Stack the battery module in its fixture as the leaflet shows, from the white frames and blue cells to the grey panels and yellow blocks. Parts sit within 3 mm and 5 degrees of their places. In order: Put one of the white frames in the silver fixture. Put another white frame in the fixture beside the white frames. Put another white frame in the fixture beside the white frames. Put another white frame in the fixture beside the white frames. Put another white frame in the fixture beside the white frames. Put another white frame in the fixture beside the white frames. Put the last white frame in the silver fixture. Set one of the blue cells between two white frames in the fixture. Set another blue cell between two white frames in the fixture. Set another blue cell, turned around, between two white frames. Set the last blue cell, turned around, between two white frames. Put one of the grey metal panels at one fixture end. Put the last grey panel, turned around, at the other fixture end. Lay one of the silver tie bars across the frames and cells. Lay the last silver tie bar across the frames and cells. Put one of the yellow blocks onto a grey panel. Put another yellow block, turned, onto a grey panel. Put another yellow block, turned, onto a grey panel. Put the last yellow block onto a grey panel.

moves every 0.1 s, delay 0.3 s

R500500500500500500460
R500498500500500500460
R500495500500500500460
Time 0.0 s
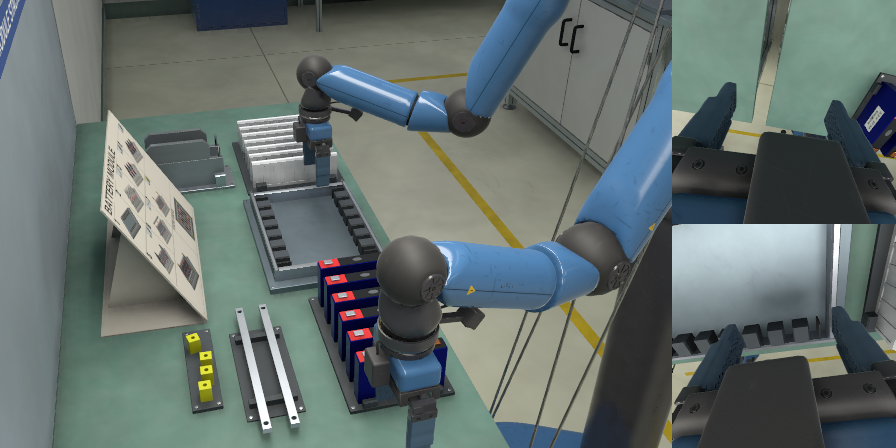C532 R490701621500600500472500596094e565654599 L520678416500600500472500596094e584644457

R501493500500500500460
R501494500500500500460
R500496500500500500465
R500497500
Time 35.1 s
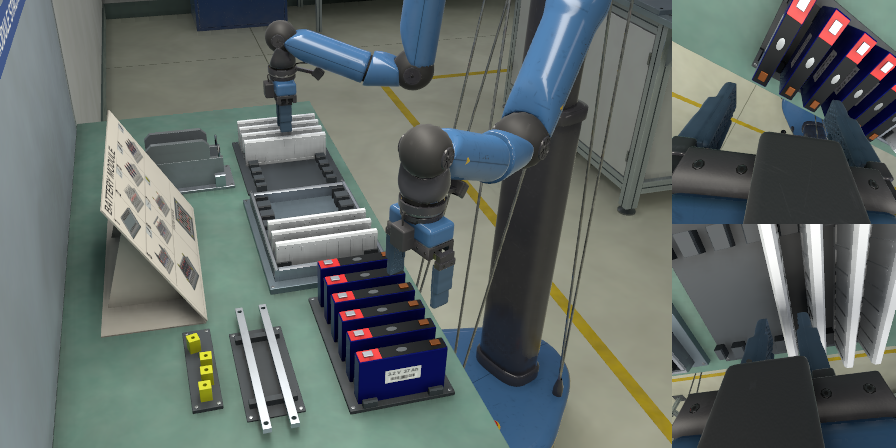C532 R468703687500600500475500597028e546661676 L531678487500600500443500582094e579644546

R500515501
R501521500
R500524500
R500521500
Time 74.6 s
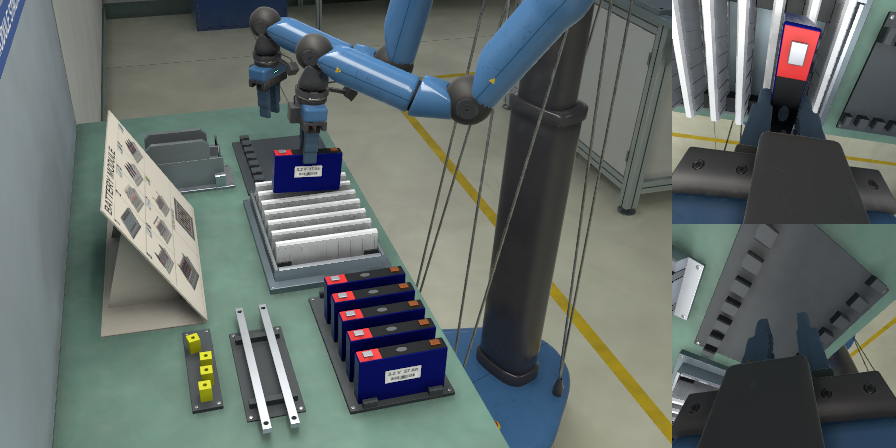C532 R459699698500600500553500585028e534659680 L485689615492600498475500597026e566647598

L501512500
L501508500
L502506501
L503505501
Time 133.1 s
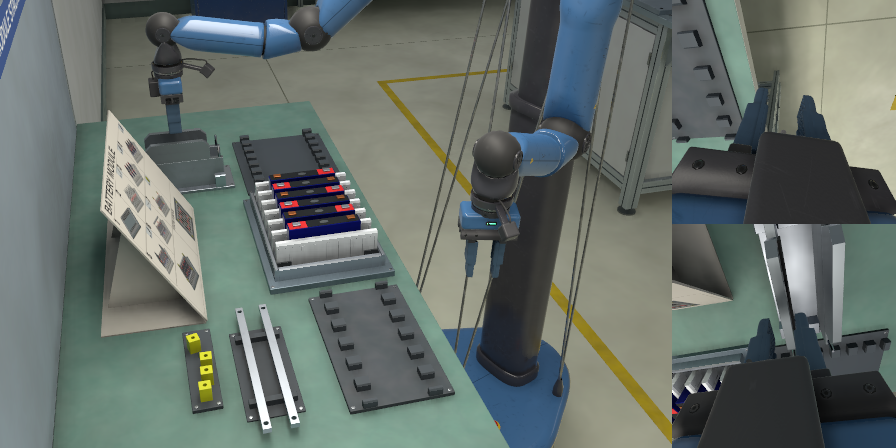C532 R408689653500600500476500597024e487633665 L567698521499600501600501501033e611661584

L542501465500479499500
L540501467499479499500
L537501469499481499500
L529501475499486500500
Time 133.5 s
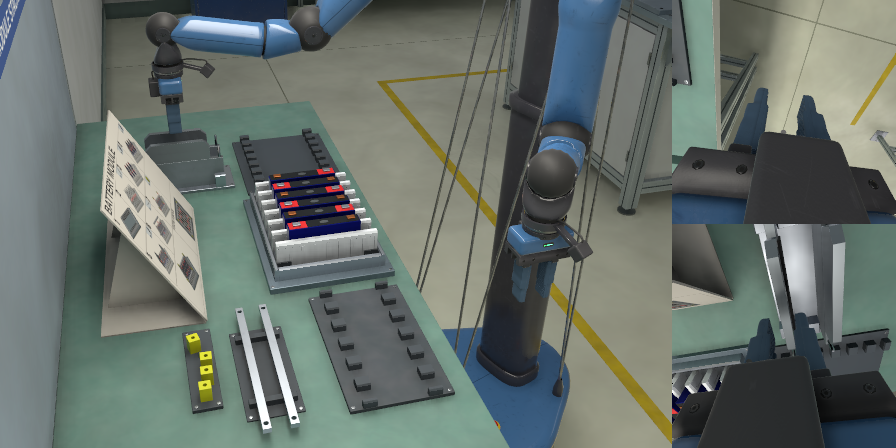C532 R408689653500600500476500597024e487633665 L587698504499600501593500537033e610660577

L519500484500490500500
L510500492500495499500
hold
hold
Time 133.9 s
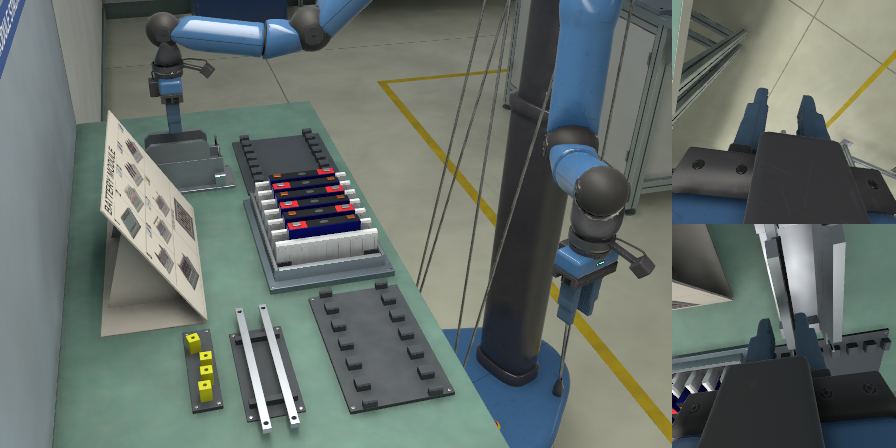C532 R408689653500600500476500597024e487633665 L600699493499600500582501557033e610659570

hold
hold
R500506500
R500514500
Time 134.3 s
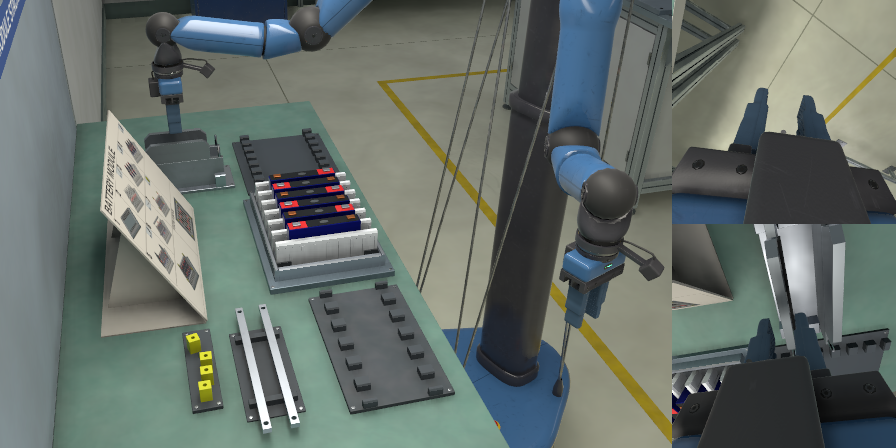C532 R408689653500600500476500597024e487633665 L600698493500600500582500557033e610659569

R500522500
R500527500
R500524500
R500516500
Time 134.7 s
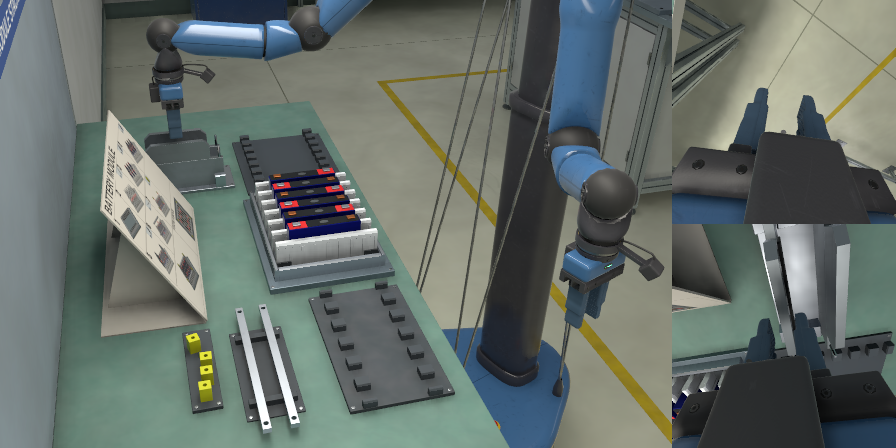C532 R408693653500600500476500597024e487633665 L600699493500600500582500557033e610659570

R500507500
R501502500
hold
hold
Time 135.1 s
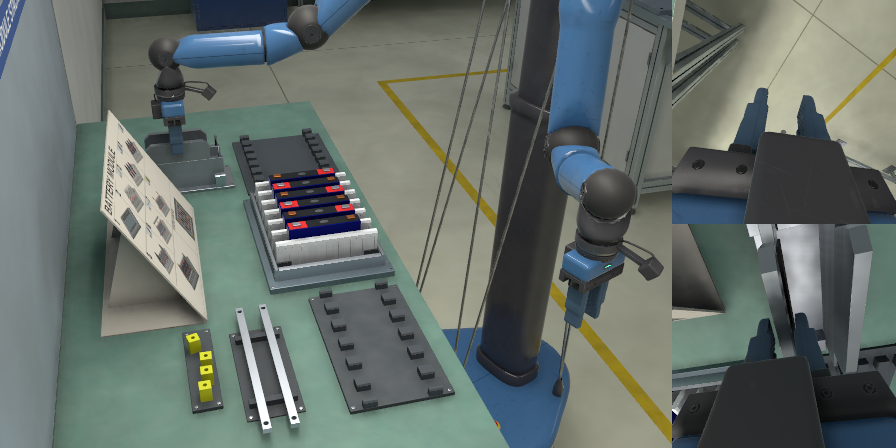C532 R408702653500600500476500597024e486632665 L600698493500600500582500557033e610659570

R500499500500500500476
hold
hold
R500500500
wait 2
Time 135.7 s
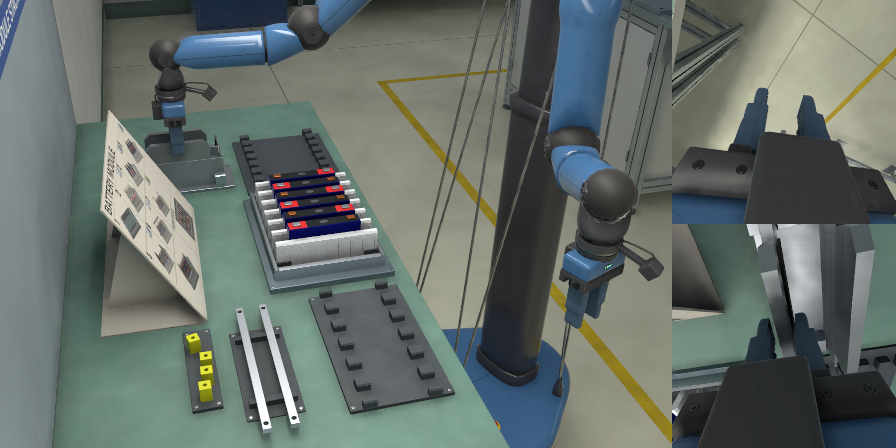C532 R408702653500600500476500597024e486632665 L600698493500600500582500557033e610659570

R500499500
R500495500
R500489500
R499477500
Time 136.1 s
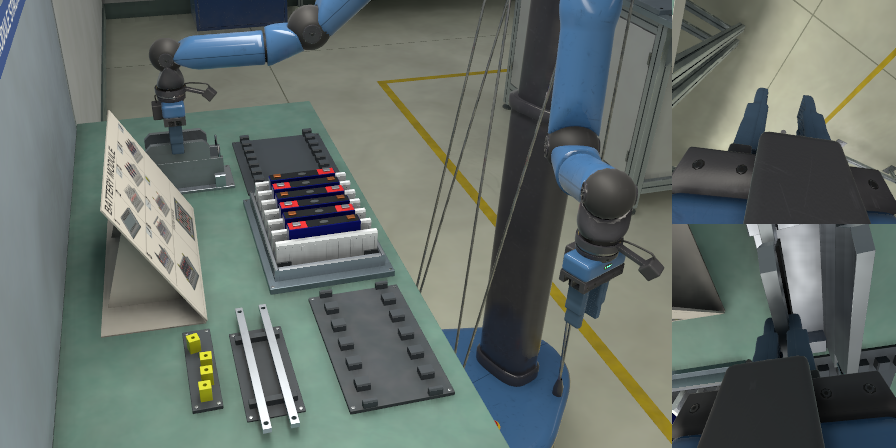C532 R408703653500600500476500597012e486632665 L600698493500600500582500557033e610659570

R502467499
R511458495
R521458490
R533468485499500502500
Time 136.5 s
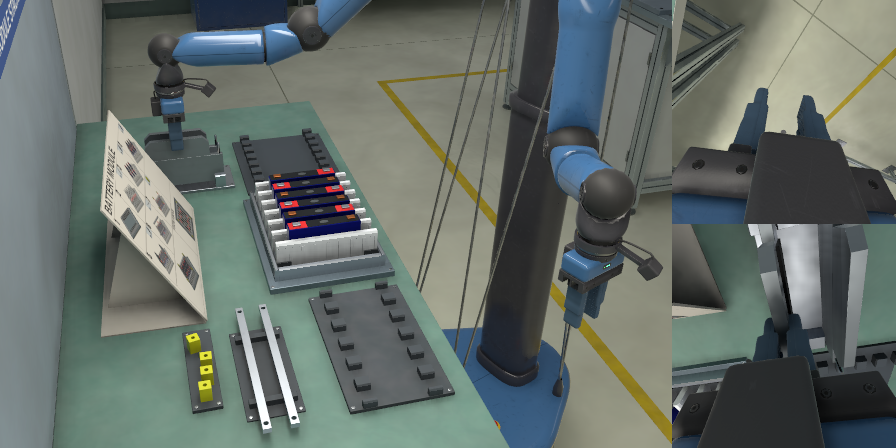C532 R407697653500600500476500597012e487633665 L600698493500600500582500557033e610659570

R542480481498500504500
R546485480498499506500
R546485481498500508500
R545485481497500509500
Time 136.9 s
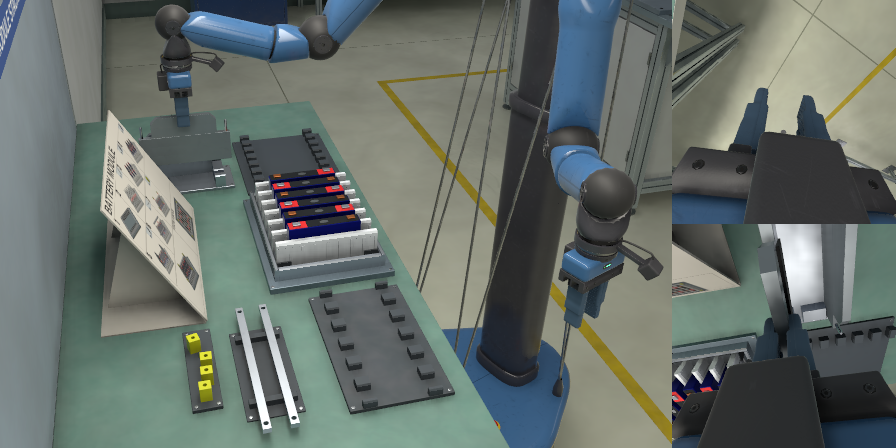C532 R418682648497600499476500597012e499643664 L600698493500600500582500557033e610659570

R544485478496500508500
R543485474495500507500
R541486471494499506500
R539487467494499505500
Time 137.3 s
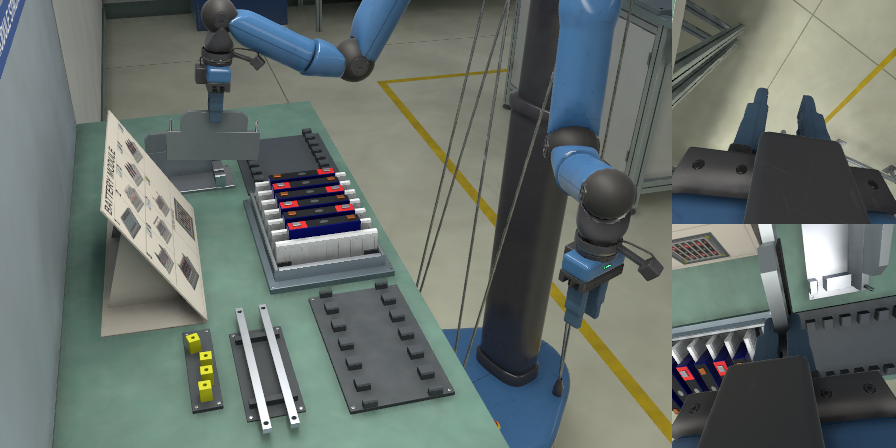C532 R435677640486599496475500597012e513652664 L600698493500600500582500557033e610659570

R537488464495500504500
R536489463494500503500
R536489462494499501500
R536489461494499500500
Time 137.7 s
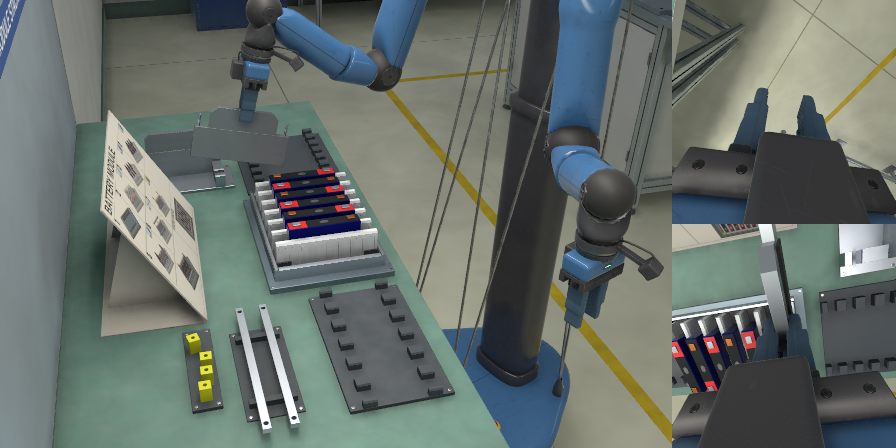C532 R453671627477597488475506597012e528657664 L600698493500600500582500557033e610659570

R535490461494499500500
R535491460494499499500
R535491459494499498500
R535491459495499498500
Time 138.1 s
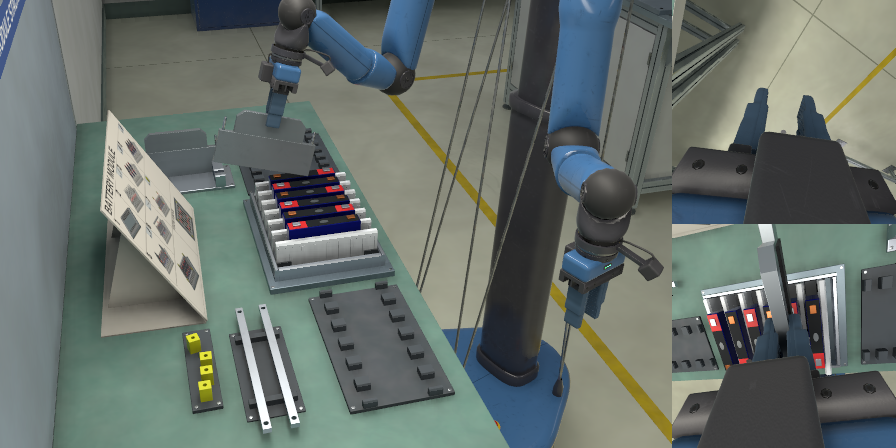C532 R469667611475595481474513596012e534658662 L600698493500600500582500557033e610659570

R534491459495499498500
R533492458496499497500
R532496458498499496500
R526509462502499495500
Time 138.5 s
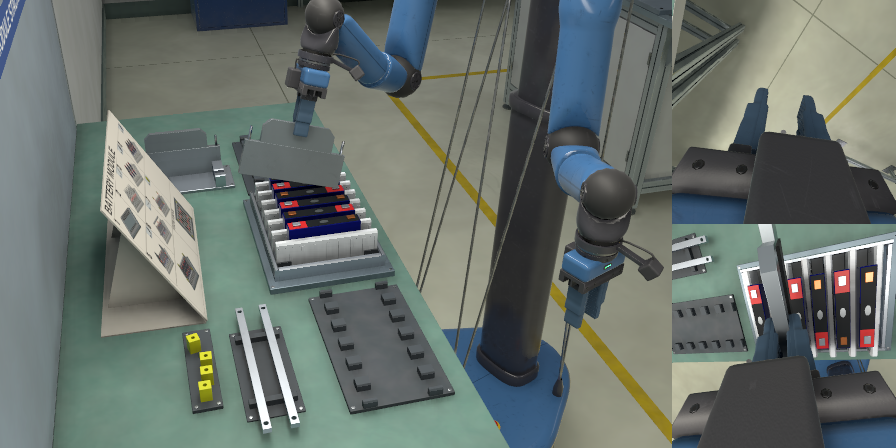C532 R486664591478594473473521594012e537657656 L600699493500600500582500557033e610659570

R518524467506499493500
R509535472510500493500
R503540477513500493500
R499538483513500493500
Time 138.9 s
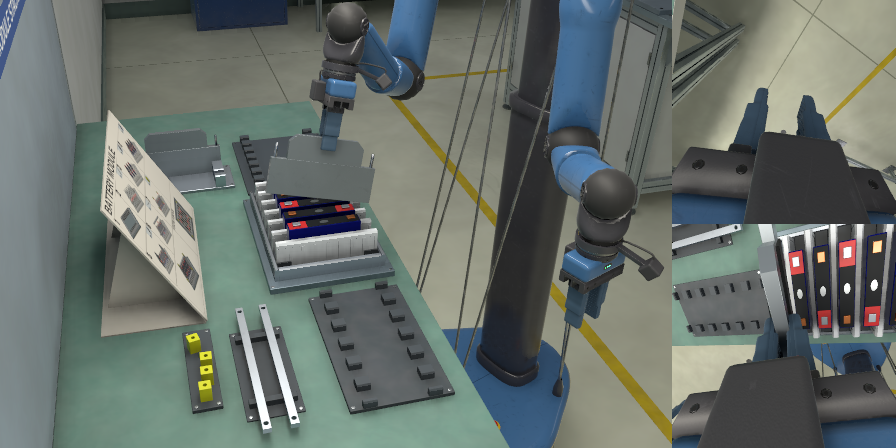C532 R498667574486596474474522594012e536655646 L600699492500600500582500557033e610659570

R496532487512500494500
R497523492509500496500
R499514496504500498500
R500506499
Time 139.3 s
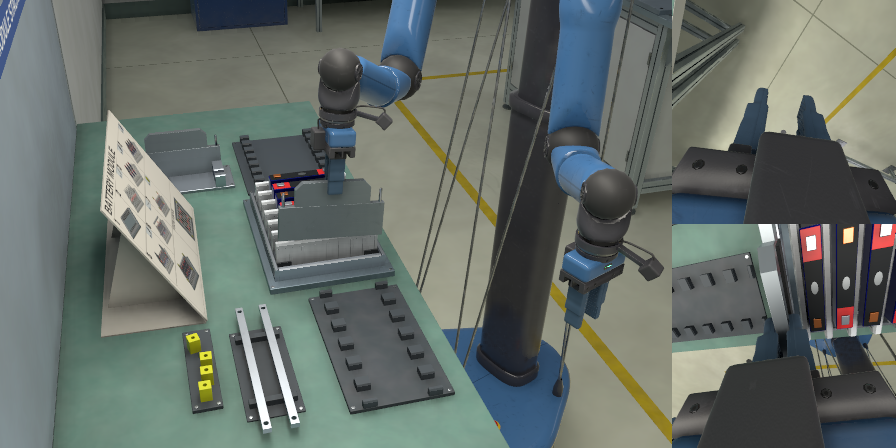C532 R499682565496599491475508597012e534651638 L600699492500600500582500557033e610659570

R500500500500500500500
hold
hold
R499500505
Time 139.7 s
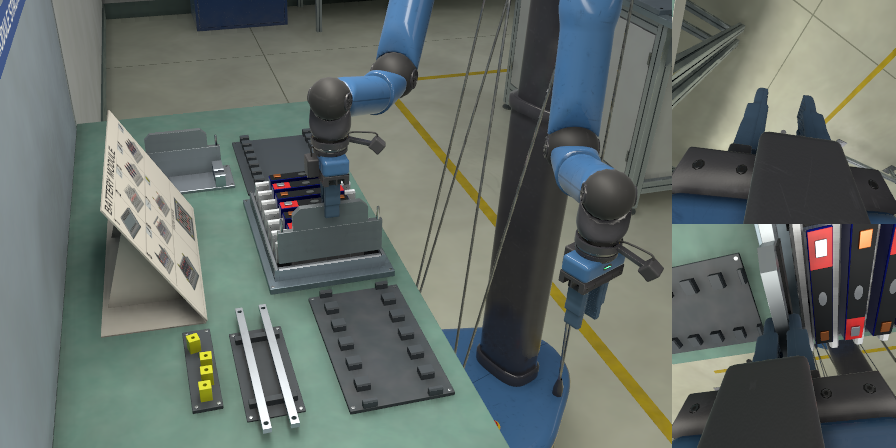C532 R498690562500600499476501597012e531648634 L600699492500600500582500557033e610659570

R498504509
R499506508501500500500
R500506504
R500509502
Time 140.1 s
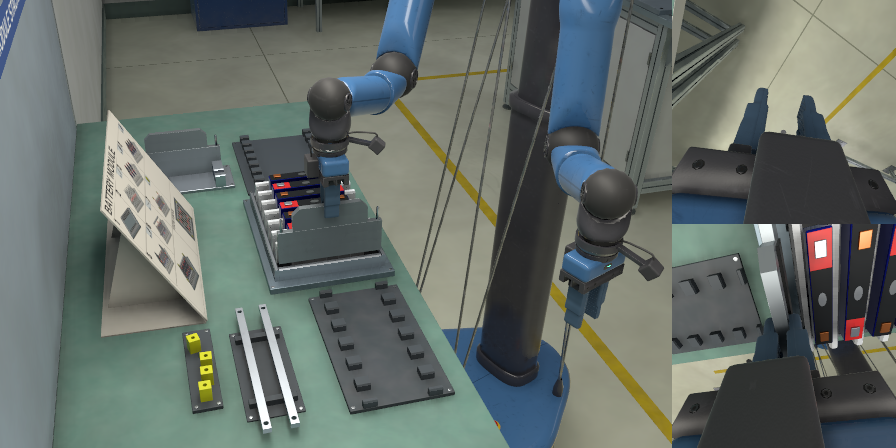C532 R498691563500600499475501597012e531648634 L600699492500600500582500557033e610659570

R500511501
R500513501
R501514501
R501508501
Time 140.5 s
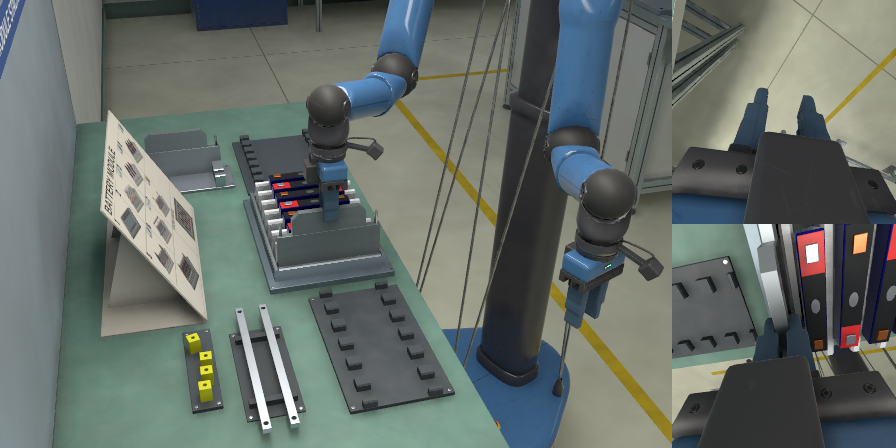C532 R497695565500600500475500597012e532649636 L600698493500600500582500557033e610659570

hold
hold
hold
R500498500
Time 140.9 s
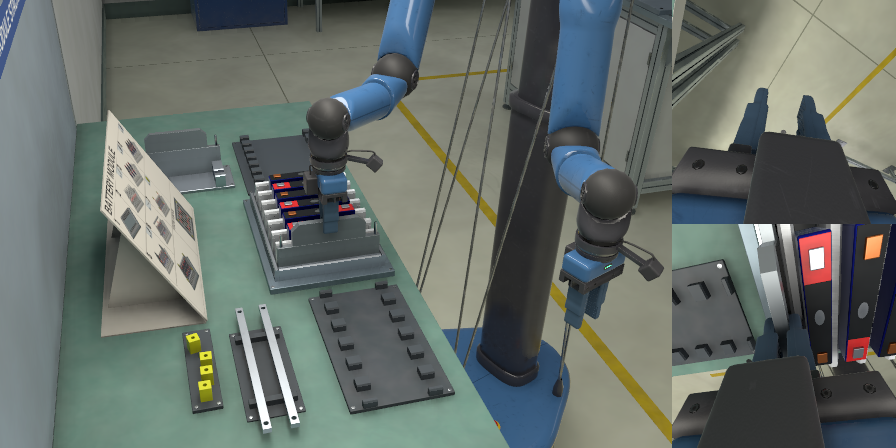C532 R497701565500600500475500597012e532650636 L600699492500600500582500557033e610659570

hold
hold
hold
hold
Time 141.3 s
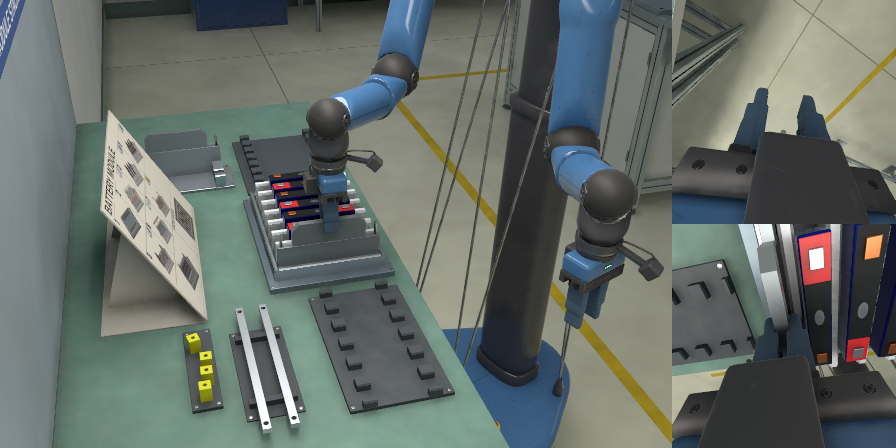C532 R497701565500600500475500597012e532650637 L600699492500600500582500557033e610659570

hold
hold
hold
R500499501500500500512
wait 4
R501500500
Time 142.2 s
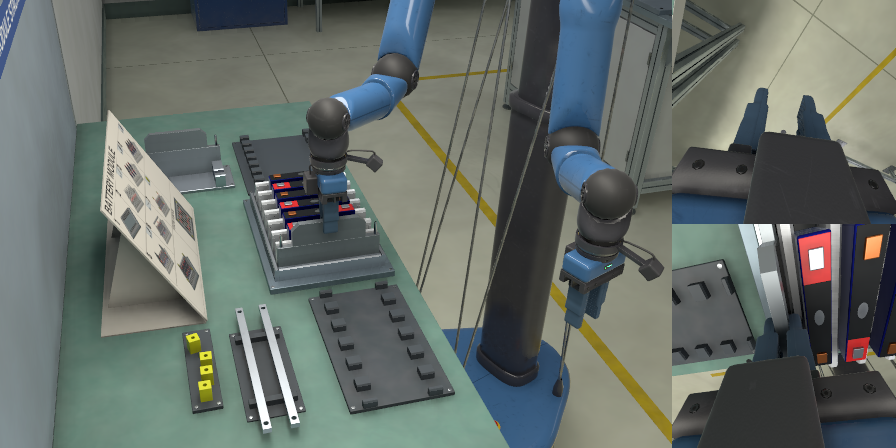C532 R497701565500600500475500597012e532650637 L600699492500600500582500557033e610659570

hold
R500497500
R500492500
R500484500
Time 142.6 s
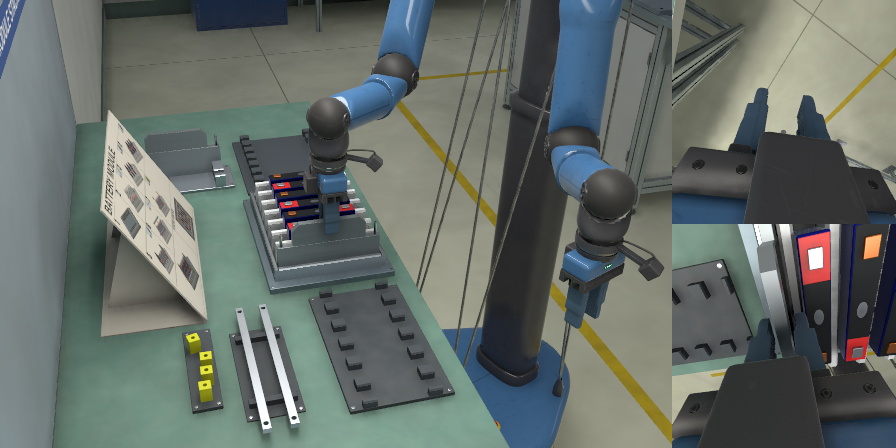C532 R497701565500600500475500597024e532650637 L600699493500600500582500557033e610659570

R497477502
R484476510
R471481518500499500500
R463490522
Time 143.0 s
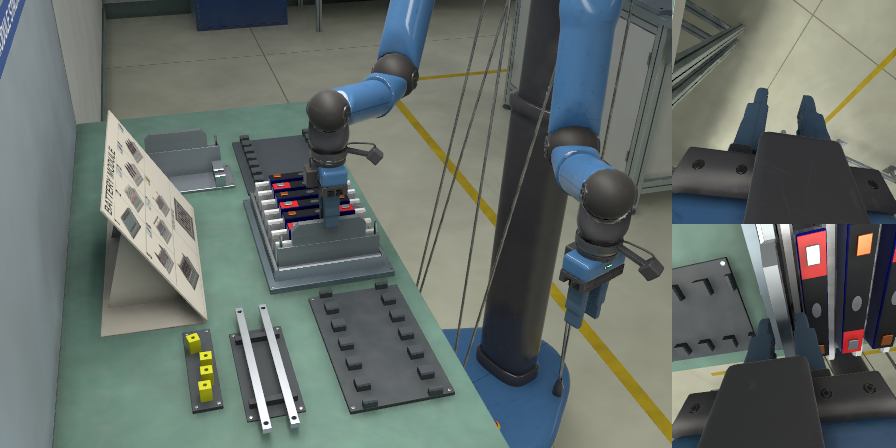C532 R497694565500600500475500597024e532649636 L600699493500600500582500557033e610659570

R459497524
R457499525
R458499525500499500500
R458499525
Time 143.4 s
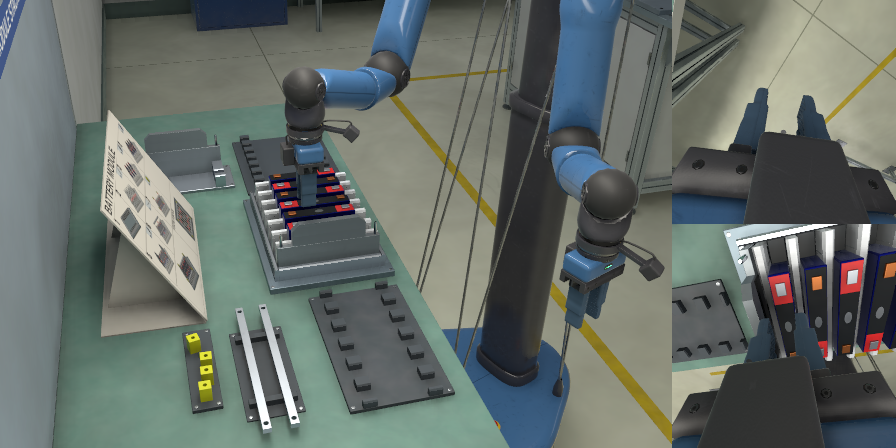C532 R481689575500600500475500597024e526649639 L600699493500600500582500557033e610659570

R458499525
R458500525
R458500525
R458499525500499501500
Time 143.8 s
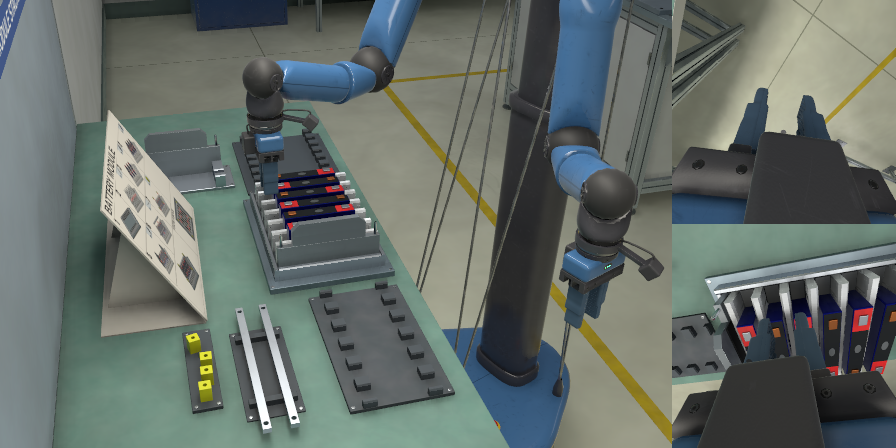C532 R463689586501600500474501596024e517647641 L600699493500600500582500557033e610659570

R458499525
R459499525
R459499524
R461499523
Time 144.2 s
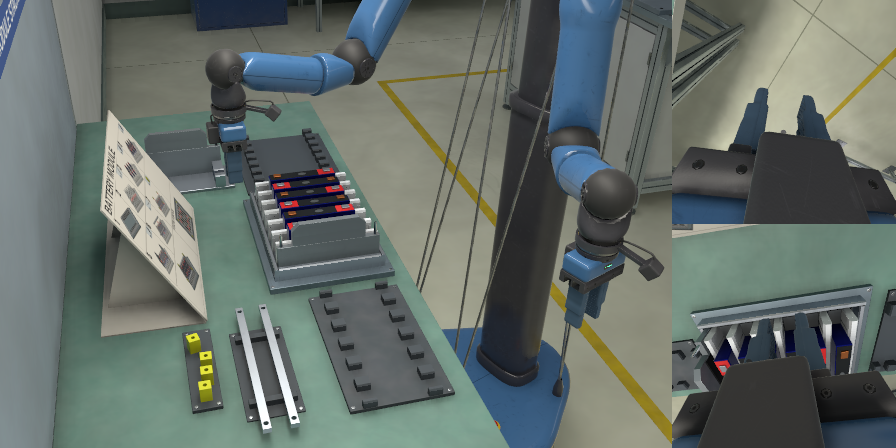C532 R446689596500600500473501596024e510644643 L600699493500600500582500557033e610659570

R466499520500499500500
R476499514
R486499508
R494499504501500501500
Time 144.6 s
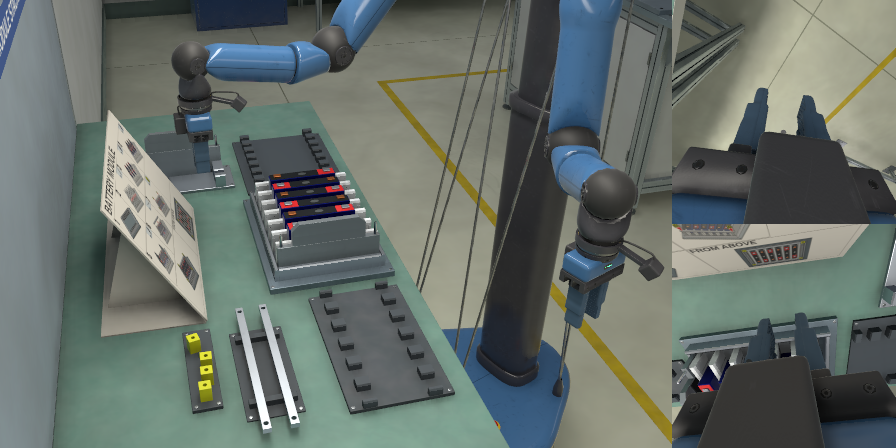C532 R429689606500600500473501596024e499638645 L600699493500600500582500557033e610659570

hold
hold
hold
B500499500
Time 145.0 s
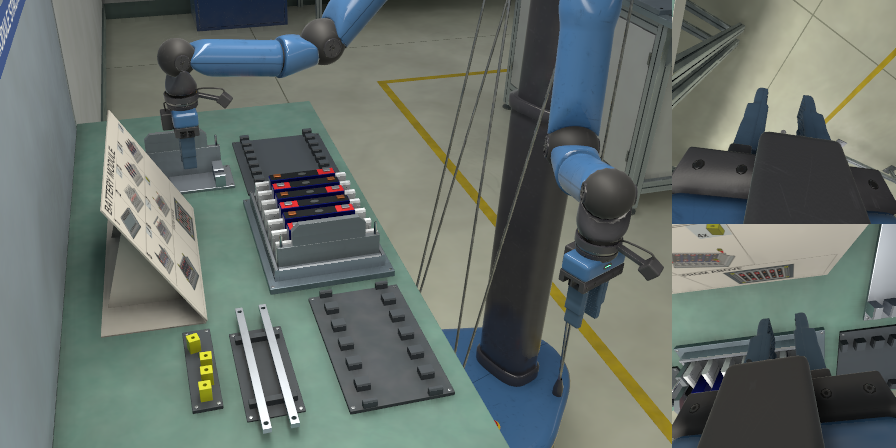C532 R423689610500600500472500596024e494634646 L600698493500600500582500557033e610659570

B499494500
B496486499
B493477498
B491468497
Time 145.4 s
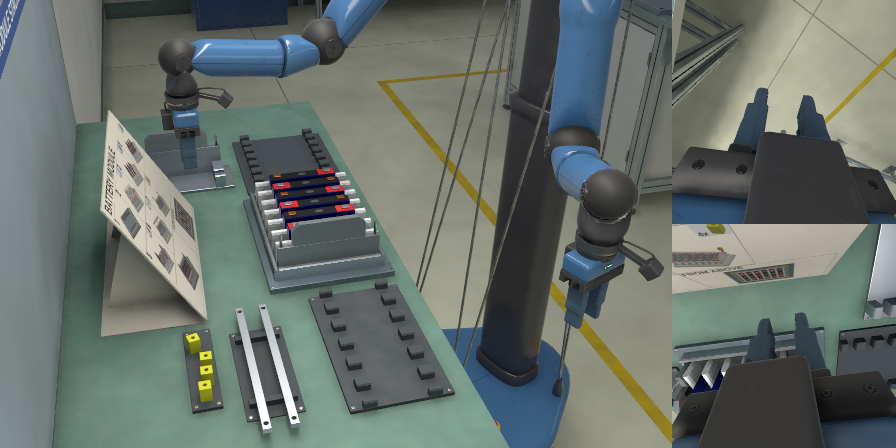C532 R423688610500600501472499596024e494634647 L600699493500600500582500557033e610659570

B490460496
B489456496
B488453496
B487451496
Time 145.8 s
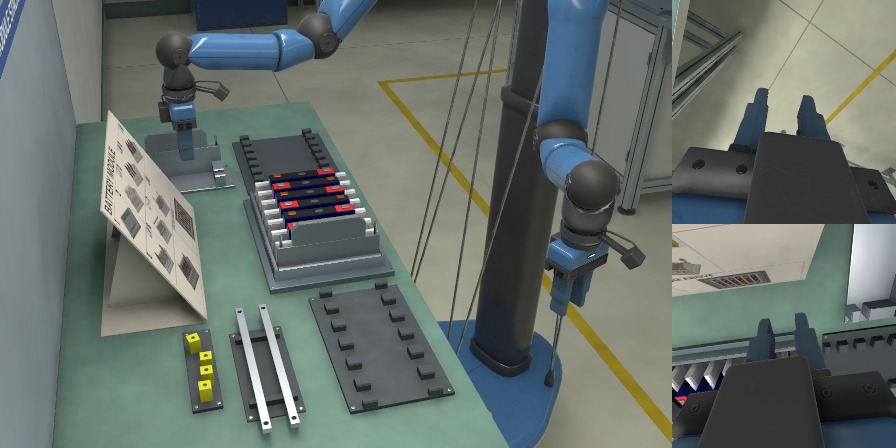C532 R418688625500600501473499596024e489634661 L594699506500600500582500557033e605659583

B487452496
B488455496
B489459496
B491465497
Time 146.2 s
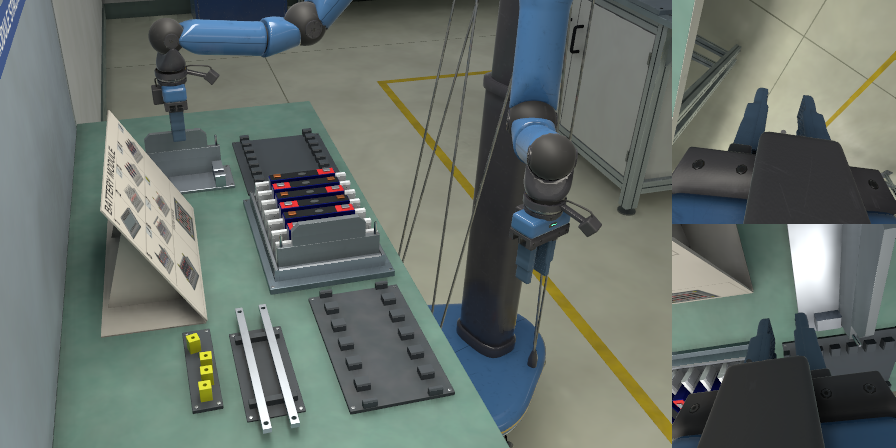C532 R411689646500600500474500597024e483634678 L586699525500600500583500556033e598659599

B493473497
B495481498
B497490499
hold
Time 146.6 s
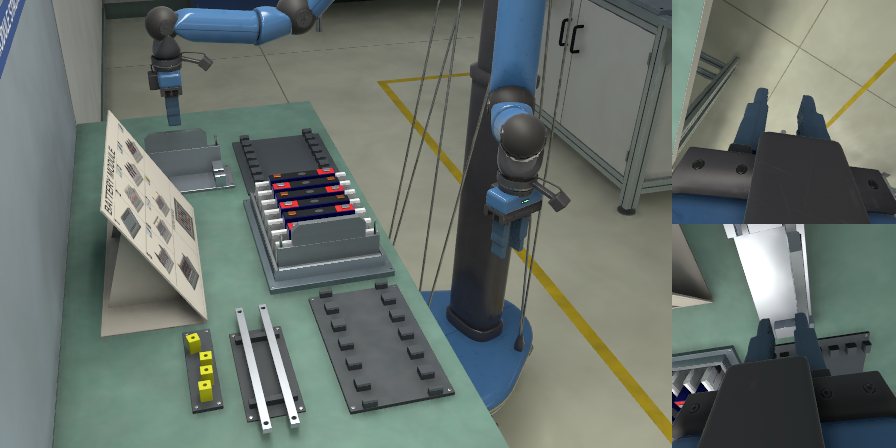C532 R405689665500600500475500597024e478634697 L578698543500600500584500555033e592659617

hold
hold
hold
hold
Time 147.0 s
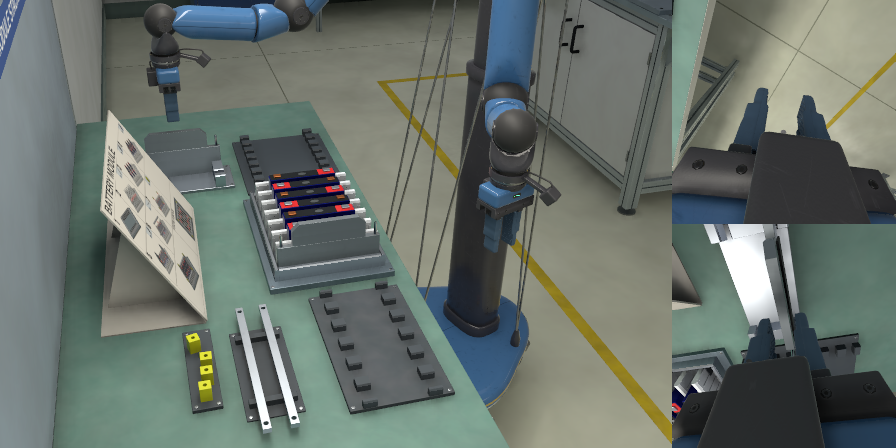C532 R404689669500600500475500597024e476634703 L577698546500600500584500555033e590659622

hold
hold
hold
hold
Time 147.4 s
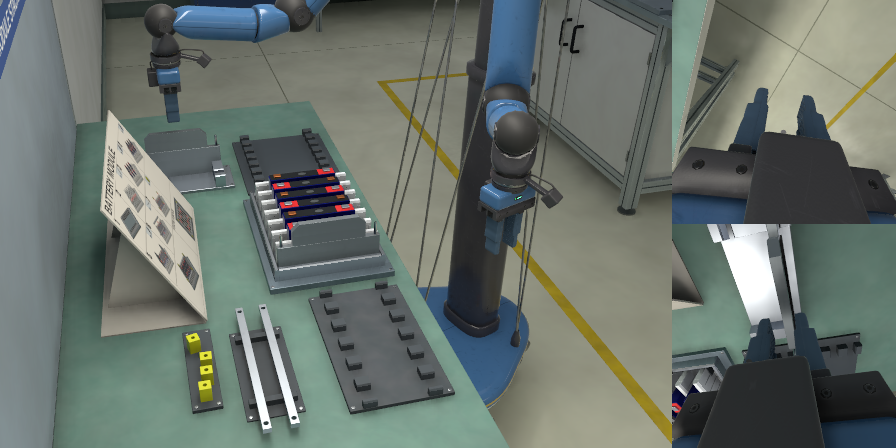C532 R404689668500600500475500597024e476634702 L577698545500600500584500555033e590659622

hold
hold
R500507501
R500515501
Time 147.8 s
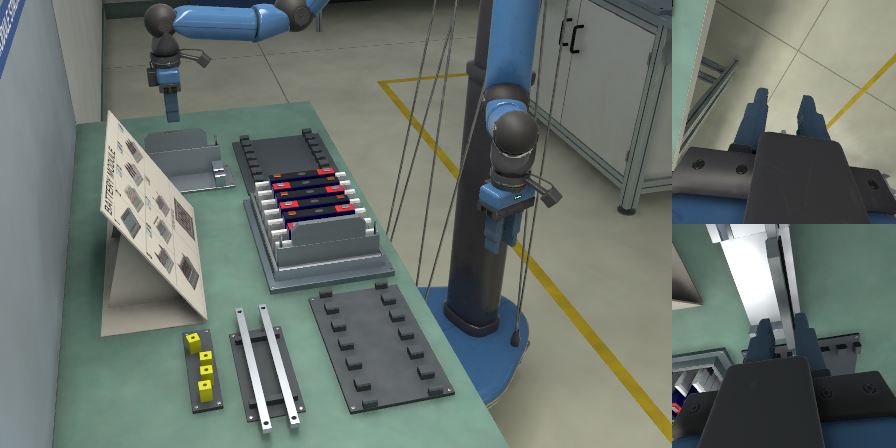C532 R404689668500600500475500597024e476634702 L577699545500600500584500555033e590659622

R500522500
R500526499
R500524499
R500517500
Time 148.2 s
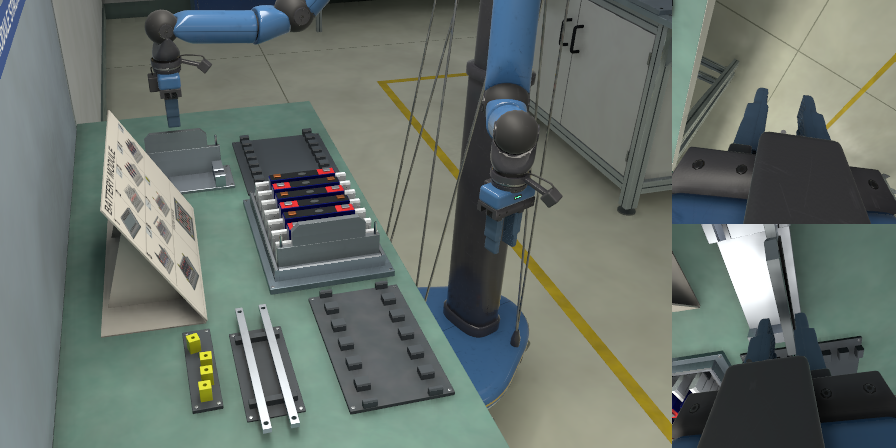C532 R404693669500600500475500597024e476634702 L577698546500600500584500555033e590659622

R500508501
R500502501
hold
hold
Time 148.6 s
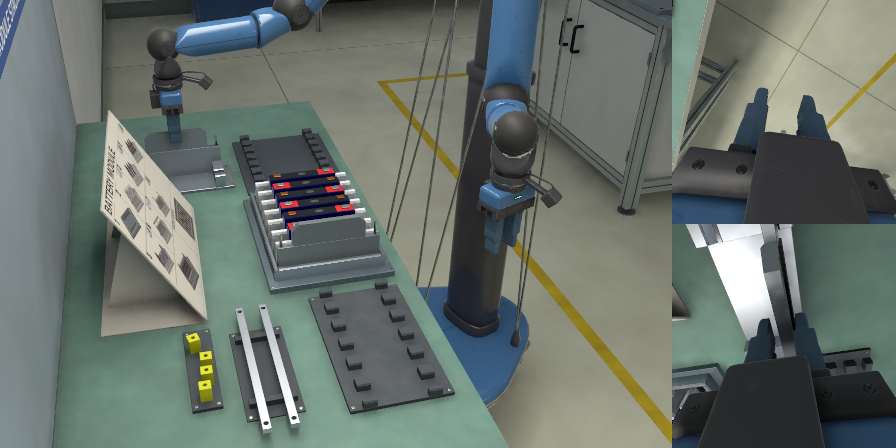C532 R404702668500600500475500597024e475633702 L577699545500600500584500555033e590659622

R500500500500500500476
hold
hold
hold
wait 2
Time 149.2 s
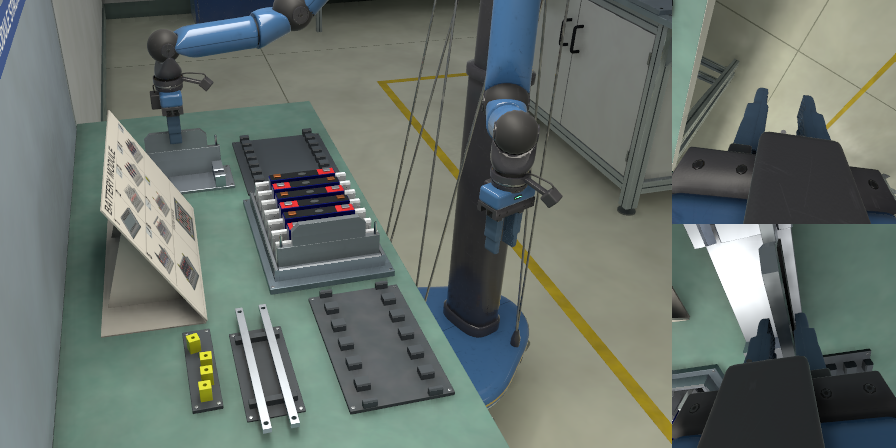C532 R404703669500600500475500597024e475633702 L577699545500600500584500555033e590659622

R500498500
R500494500
R501488500
R500476500
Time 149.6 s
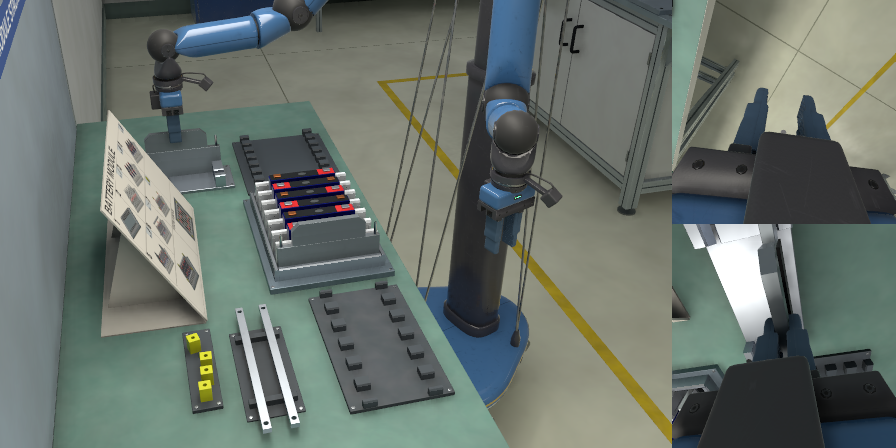C532 R404703669500600500475500597012e475633702 L577698545500600500584500555033e590659622

R502467499499498500500
R510466498499487500500
R520474497500474501500
R526486496500468501500
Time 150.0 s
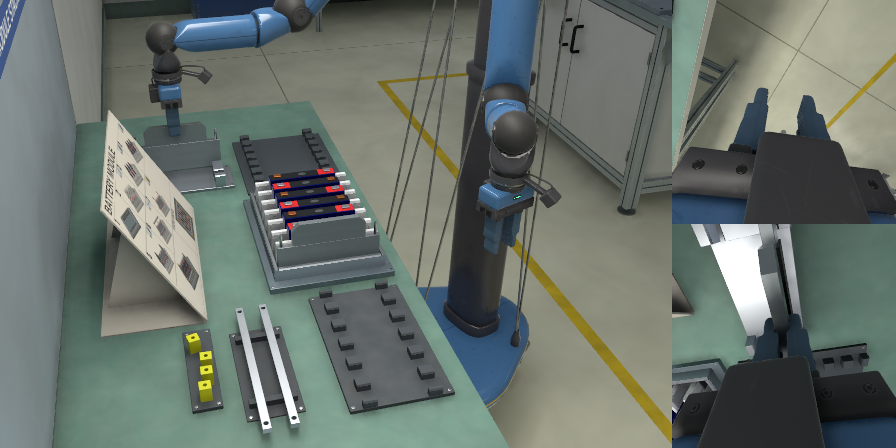C532 R404697669500600500475500597012e476634702 L577699545500600500584500555033e590659622

R528494496500466500500
R528497496500465500500
R528498496500465500500
R528499496500465500500
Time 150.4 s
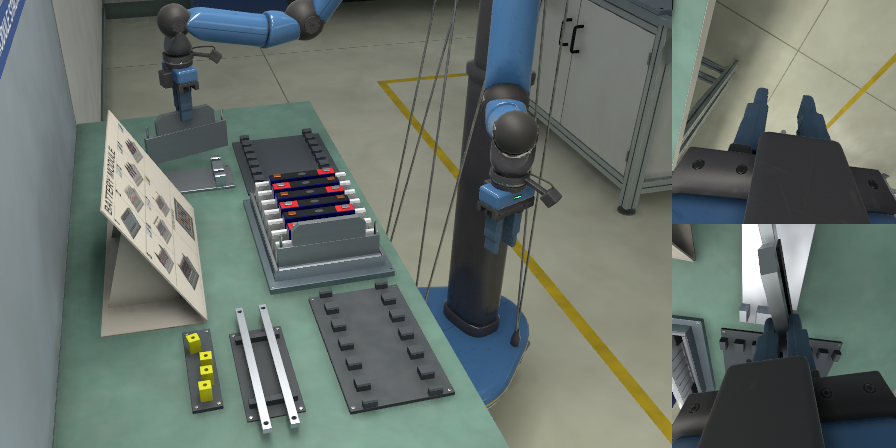C532 R414688667500600500434500575012e484641704 L577699545500600500584500555033e590659622

R528498496500465500500
R528497496500465500500
R528498496500465500500
R528498496500465500500
